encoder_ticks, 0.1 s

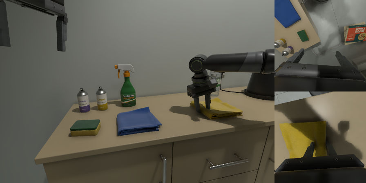R joints 3 20 85 12 -96 44, 380 -398 21, -14 -13 -98, 70 69 -20, 40. L joints 58 -5 61 -5 -112 26, 667 102 311, 10 12 -99, -21 97 9, 110. Torso joints 884. Camera 299 244 286, 55 -79 -29, -83 -56 -4
2078,2280,3014,2189,960,2550,40,2704,1992,2746,1993,770,2345,110,884

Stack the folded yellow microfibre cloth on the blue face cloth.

2075,2284,3015,2194,961,2550,37,2704,1992,2746,1993,770,2345,110,884
